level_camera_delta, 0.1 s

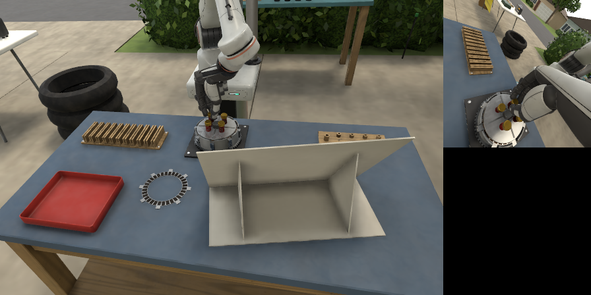R -71 530 826, -2 100 0, -53 -1 85, 10, tips 21 50 177, 34 82 177, 8 81 178, -14 61 80, -31 59 72. Base. Camera 636, -4 64 77, 100 7 0

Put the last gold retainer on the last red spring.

R500501501501552498490t501514496i498493498m500495498r500500500l501499500 B500500500
